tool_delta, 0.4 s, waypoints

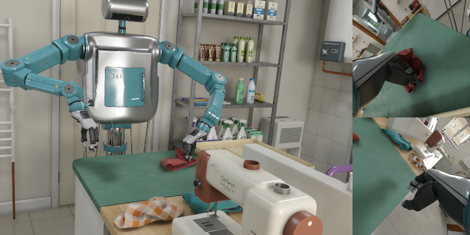R -302 435 1362, 0 100 0, 68 0 -73, 36, tips 15 21 124, 21 72 126, 4 72 126. L 98 539 1622, 0 100 0, 79 0 61, 0, tips 15 -41 125, 21 -47 125, 4 -52 126. Base. Camera 1417, 2 21 98, 100 -7 0

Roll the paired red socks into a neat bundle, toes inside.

R500500500500500500499t500500500i500501500m500500500 L500497481499501500500t504466482i497521489m501513493 B500500500
